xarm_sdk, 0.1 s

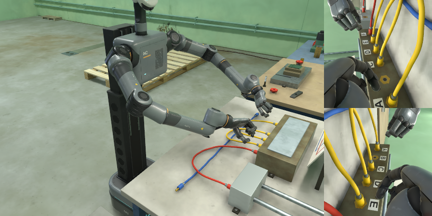R 715 -6 92, 81 -4 -59, 15 98 14, 17, tips 18 23 108, 26 69 109, 6 44 75, -13 40 66. L 712 290 86, 79 8 -61, -16 98 -7, 17, tips 18 -23 108, 26 -69 109, 6 -43 74, -13 -40 66. Base. Camera 975 -1032 795, -54 70 -48, 80 60 -2
right.set_servo_cartesian([715.2, -6.0, 92.2, 166.5, 53.0, 160.6])
right.set_gripper_position(147)
right.move_thumb(17.8, 23.4, 107.8)
right.move_index(26.0, 69.1, 108.9)
right.move_middle(5.6, 43.9, 74.6)
right.move_ring(-13.1, 39.8, 66.3)
left.set_servo_cartesian([711.8, 289.5, 86.5, -173.2, 52.4, -165.5])
left.set_gripper_position(148)
left.move_thumb(17.8, -23.1, 107.6)
left.move_index(26.0, -69.2, 108.8)
left.move_middle(5.6, -43.5, 74.2)
left.move_ring(-13.1, -40.5, 66.1)
base.move(0.0, 0.0, 0.0)

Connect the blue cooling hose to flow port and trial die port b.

right.set_servo_cartesian([700.2, -55.5, 98.9, 155.5, 53.7, 146.0])
right.set_gripper_position(151)
right.move_index(25.7, 69.7, 108.8)
right.move_middle(5.6, 43.9, 74.9)
right.move_ring(-13.1, 39.8, 66.8)
left.set_servo_cartesian([694.7, 303.1, 92.0, -163.9, 55.3, -151.5])
left.set_gripper_position(149)
left.move_thumb(17.8, -23.2, 107.6)
left.move_index(26.3, -69.8, 108.6)
left.move_middle(5.6, -43.6, 74.2)
left.move_ring(-13.1, -40.4, 66.9)
base.move(0.1, 0.0, 0.0)
